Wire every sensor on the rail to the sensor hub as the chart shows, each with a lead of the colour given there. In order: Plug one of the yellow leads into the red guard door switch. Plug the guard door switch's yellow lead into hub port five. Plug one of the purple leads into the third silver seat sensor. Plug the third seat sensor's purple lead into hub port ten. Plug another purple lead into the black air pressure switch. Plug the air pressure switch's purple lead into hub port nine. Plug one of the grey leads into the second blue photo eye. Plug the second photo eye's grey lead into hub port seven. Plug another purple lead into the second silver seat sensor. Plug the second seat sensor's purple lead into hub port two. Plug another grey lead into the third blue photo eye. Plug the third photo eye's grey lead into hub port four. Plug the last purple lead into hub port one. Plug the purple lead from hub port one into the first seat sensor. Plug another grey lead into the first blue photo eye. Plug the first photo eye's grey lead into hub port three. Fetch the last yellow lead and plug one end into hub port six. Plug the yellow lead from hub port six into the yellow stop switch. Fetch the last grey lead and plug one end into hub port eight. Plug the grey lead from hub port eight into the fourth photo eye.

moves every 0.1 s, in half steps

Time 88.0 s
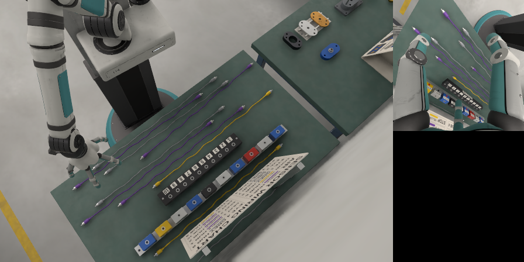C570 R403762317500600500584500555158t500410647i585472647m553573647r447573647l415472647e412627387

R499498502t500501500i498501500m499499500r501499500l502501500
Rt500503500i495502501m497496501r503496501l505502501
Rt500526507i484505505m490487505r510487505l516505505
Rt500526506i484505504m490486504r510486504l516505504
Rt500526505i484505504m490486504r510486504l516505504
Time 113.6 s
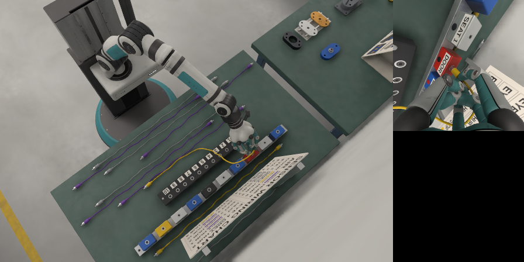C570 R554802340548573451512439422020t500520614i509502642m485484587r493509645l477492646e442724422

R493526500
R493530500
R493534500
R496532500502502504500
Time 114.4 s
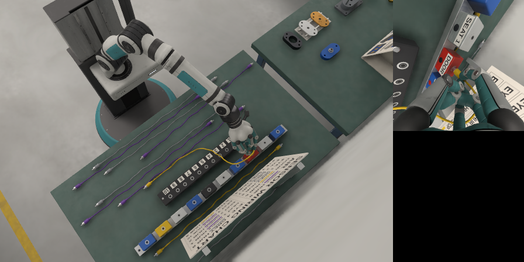C570 R553802340548572450511438422021t500520614i510503643m485485587r495513646l477492646e442724423

R506498490
R505498491i486501492r508488492
R500502496i488504492r510492493
hold
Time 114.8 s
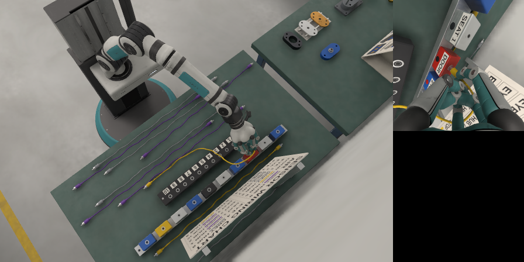C570 R554801339547573451512439421019t500520613i506497643m485485588r492507645l477492646e442725422

hold
Ri505498500r497505500
Ri506498500r496505500
Ri506497500r496505500
Ri506497500r495505500
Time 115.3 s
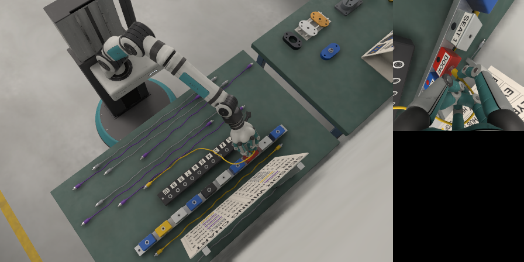C570 R554802339547574451512440421023t500520614i511496642m485484587r489512644l477492646e443725422

Ri507497501r499501500
Ri503500503r502499501
Ri497502501r505496500
Ri495503500r504497500
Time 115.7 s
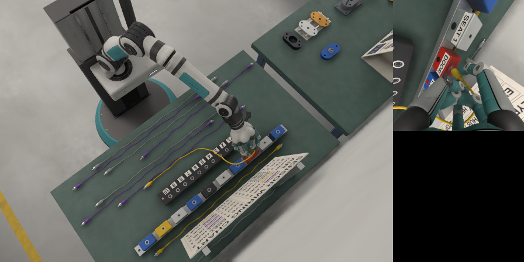C570 R554802339547574451512440421023t500520613i515494644m485485588r490512645l477492646e443725422

Ri497501501r502499501
Ri500500502r501500502
Ri501500502r502499501
hold
R495496501r502498500
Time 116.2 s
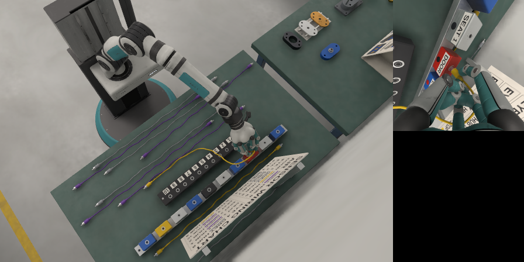C570 R554802339547574451512440421021t500520614i513496646m485484587r492511647l477492646e442725422

R479488515
R460474532499498502500
R438452542489488510500r500500499
R419442542483480520500r499501500
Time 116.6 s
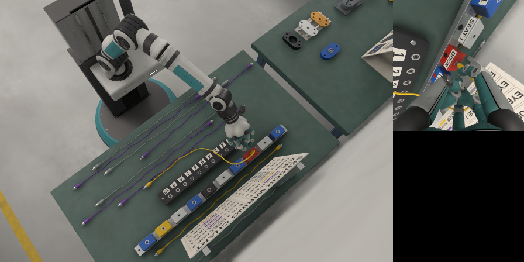C570 R548798343547573451515439422020t500520613i513496646m485485588r493510647l477492646e435719427

R406456521479476532500
R401478494475476541500
R405494476478476545500r499501500
R413500471479476546500
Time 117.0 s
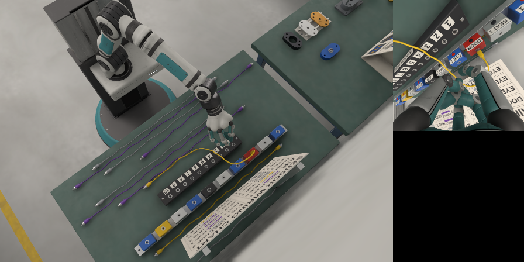C570 R526791345536576445548435441021t500521614i513496646m485485587r492511647l477492646e423712434

R420502471478476548500
R424502471480476549500
R428502473483476548500
R428504473485476549500
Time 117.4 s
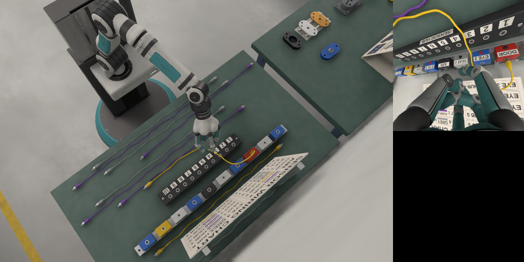C570 R509792339519577439578450462021t500520613i513496646m485485587r492512646l477492646e419711434

R430504472487476548500
R432504473489476549500
R430504472491476550500
R429504474493478551500
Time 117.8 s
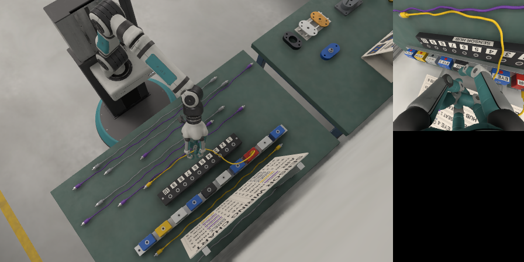C570 R493793332503576435597481482021t500521613i513496646m485485587r492512646l477492646e417711434

R430508472495478551500
R430514472497480552500
R430522472500482551500
R429530474504482551500
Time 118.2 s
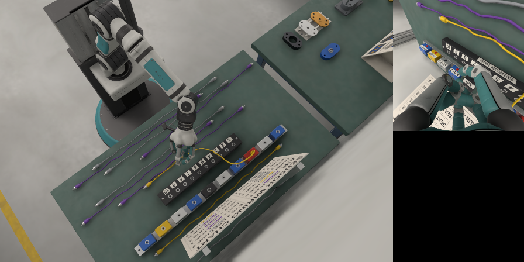C570 R480795327487572432599515496022t500520614i513496646m485484587r492512646l477492646e418711432

R432540473509484552500
R437552474511486548500
R444556476510490541500
R453554481510494534500
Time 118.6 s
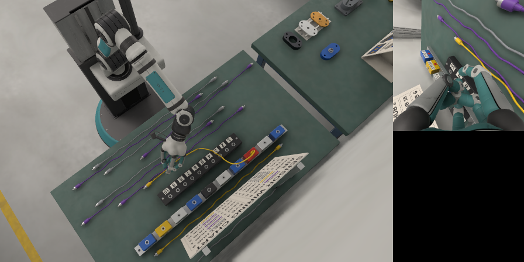C570 R464807320466568435584552511021t500521613i513496646m485485587r492512646l477492646e423715425

R465542488507496520500
R476528493504498509500
R486514496
hold
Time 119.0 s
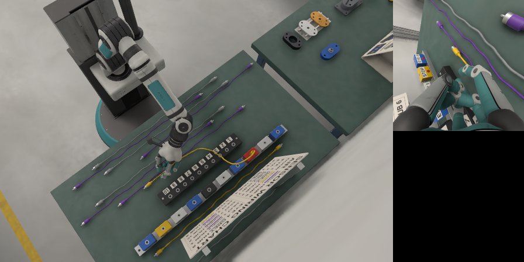C570 R459814318461567437578560515022t500520614i513496646m485484587r492512646l477492646e425717421

R497500501
hold
hold
R490498497501512498500
R482498491501522498500
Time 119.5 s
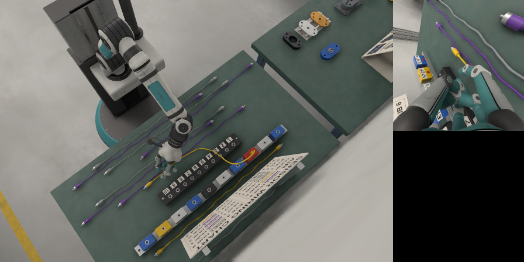C570 R458814318459567438579560512021t500521613i513496646m485485587r492512646l477492646e425717420

R481498489500528500500
R481498489500530500500
R480500490500522500500
R479498492500512500500
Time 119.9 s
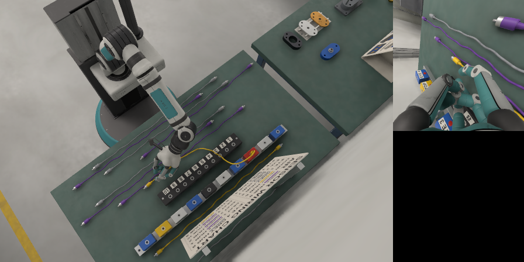C570 R454814316448567448580560497022t500521614i513496646m485484587r492512646l477492646e428721415

R484498495
hold
R498498499
hold
hold
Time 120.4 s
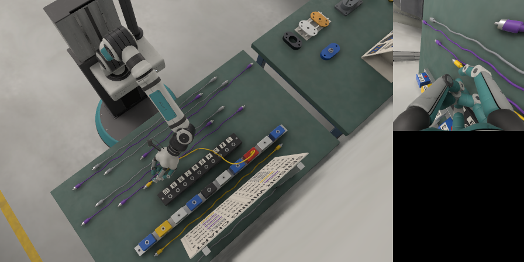C570 R452814315447567449580560495022t500521613i513496646m485484587r492512646l477492646e428721414

hold
R486506489498502499500
R476516478
R475528476
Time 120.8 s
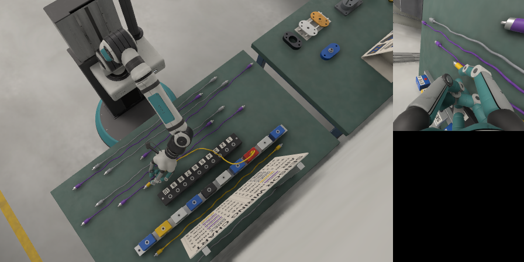C570 R449817312446567449580560494022t500521614i513496646m485484587r492512646l477492646e428722413

R479534480
R487532490
R495524497
R497512501
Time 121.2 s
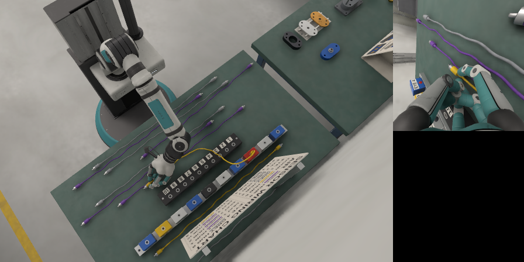C570 R447823310446567449580560494021t500521613i511494645m485484587r491511646l477492646e429724409

Ri502501501
hold
R497502501502500501500r501501501
Rr502502502
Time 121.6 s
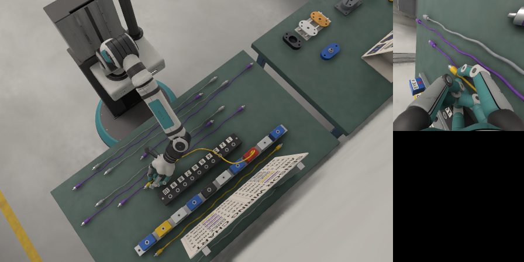C570 R447823310446567449580560494021t500521614i511494645m485484587r491510646l477492646e429724409

R497502501500500500500
Rr502504501
Ri492505497
Ri488507491r507493496
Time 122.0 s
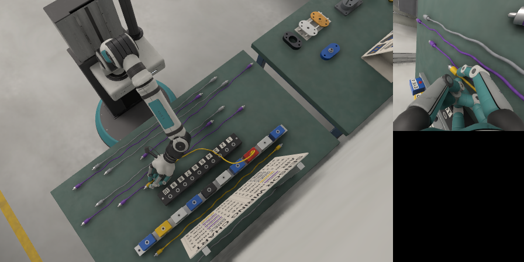C570 R447823310446567449580560494021t500521613i510494645m485484587r492510647l477492646e429724409

Ri488507491r510489492
Ri488506490r509490492
Ri489507490
hold
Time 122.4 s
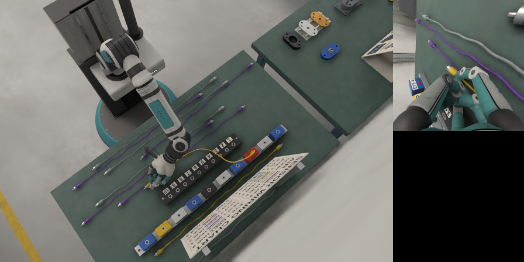C570 R447824310446567449580560494019t500521613i505497641m485484587r493506645l477492646e429724409

R497498501r508493494
Ri489507491
hold
hold
hold
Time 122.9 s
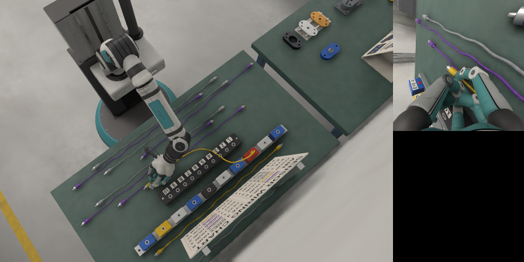C570 R447824310446567449580560494019t500521613i504497641m485484587r493506645l477492646e429724409

Ri506498501r496506500
hold
Ri506498500
Ri509497503r497504501
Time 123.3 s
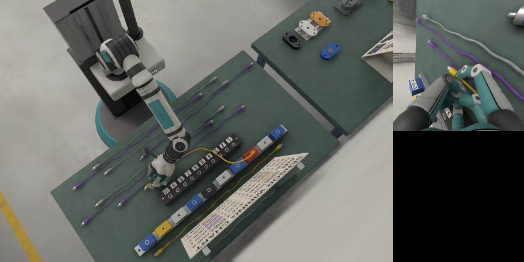C570 R447823310446567449580560494022t500521613i509495641m485484587r490511645l477492646e429724409

Ri506499503
Ri504500503r500503502
Ri502500502
Ri502500502r503501502
Rr504500501
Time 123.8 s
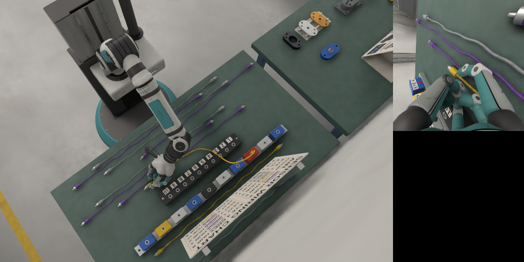C570 R447823310446567449580560494023t500521613i512494643m485484587r489512646l477492646e429724409

Rr504499500
Rr504500499
Rr503501498
R497498501r501503498
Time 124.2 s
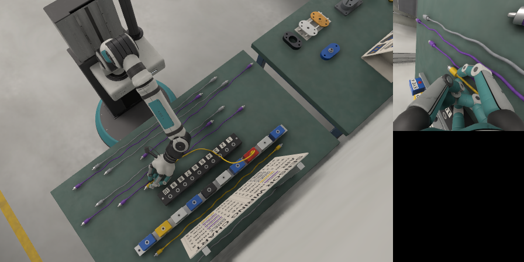C570 R447823310446567449580560494021t500521613i511494643m485484587r492510645l477492646e429724409

R497482501r498505500
R499464502498502499500r497503501
R509458512i501501502r498500502
R520466521r500498502
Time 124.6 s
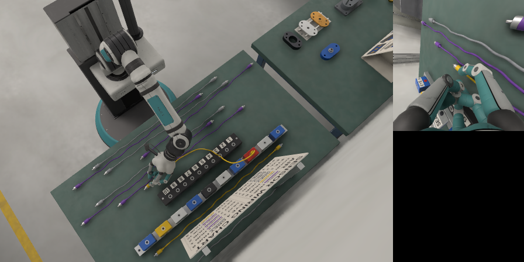C570 R448817311446567449580560493023t500521613i514494645m485484587r490514645l477492646e428722411

R520476521
R514488515502498501500
R507494509i500501501r501499500
hold
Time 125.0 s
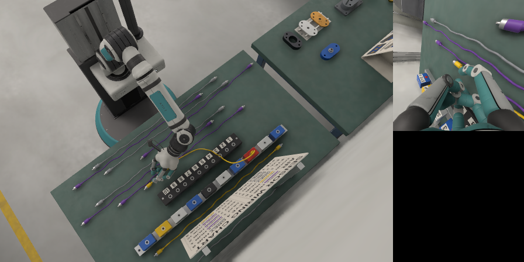C570 R452814315446567449580560494022t500521613i514495647m485484587r491512647l477492646e428721414

R499498502
hold
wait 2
R488506488
R478518478499498497500
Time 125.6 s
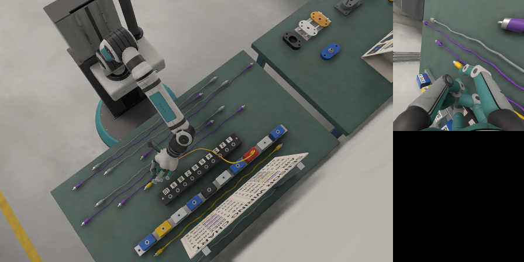C570 R451815313446567449580560495022t500521613i514496647m485484587r492512647l477492646e428722413

R474530477501496498500
R480536483500494500500
R489532491500496500500
R494524499
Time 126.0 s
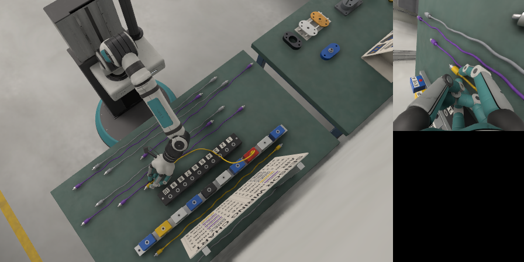C570 R447822310448567447580560497022t500521613i513495646m484484587r492512647l477492646e428723410

R497514501
hold
Rr502501500
Ri503503501r503503501
Ri492507496r502503500
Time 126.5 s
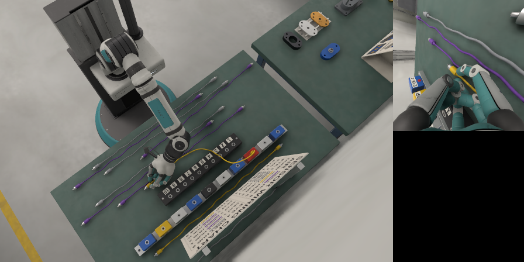C570 R448823310448567447580560497021t500521612i510492646m485484587r491510646l477492646e429724409

Ri488508491r507494497
Ri488508491r510490491
Ri488506490r511491491
Ri489508490r513492491
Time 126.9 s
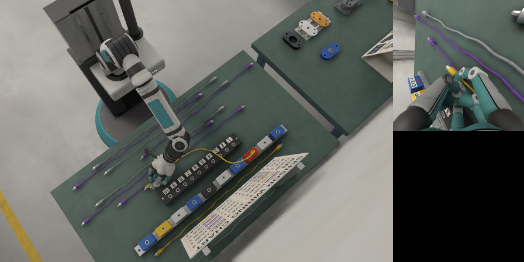C570 R448824310448567447580560497019t500521613i504496641m484484587r492506644l477492646e429724409

Rr512493492
hold
hold
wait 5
R499500502
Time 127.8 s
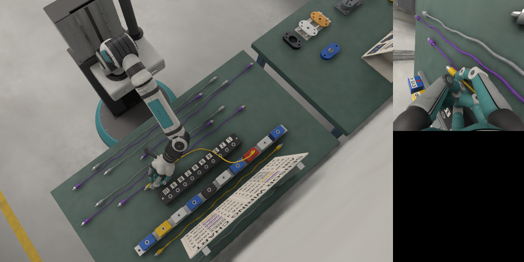C570 R447824310448567447580560497019t500521613i504497641m484484587r493507644l477492646e429724409

hold
hold
Ri507498502r497504500
Ri506498501r496506500
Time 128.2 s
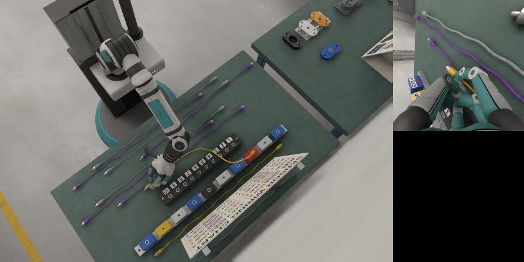C570 R448824310448567447580560497019t500521613i504496641m485484587r492507644l477492646e429724409

Ri507498500
Ri508498501r496506500
Ri507498503r497506500
Ri505499503r497507500
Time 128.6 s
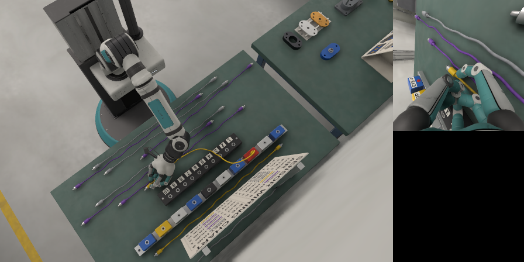C570 R448824310448567447580560497024t500521613i510494640m484484587r488512643l477492646e429724409

Ri503500503r498506502
Rr500503503
Rr505497501
Rr506496500
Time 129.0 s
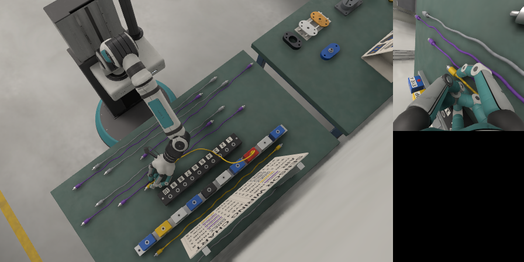C570 R448824310448567447580560497025t500521613i510493642m484484586r487514643l477492646e429724409

Rr506496500
Rr505497500
R496498500r502499501
R496482500r499502501
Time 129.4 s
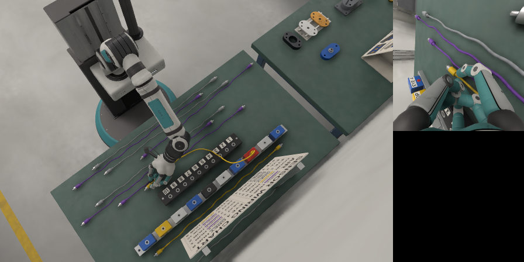C570 R448824310448567447580560497020t500521613i510493642m484484587r493509644l477492646e429724409

R499464502498502499500r495505501
R509458512i502501502r497503501
R519464523i501501502r499501501
R520476521i500502502r501500502
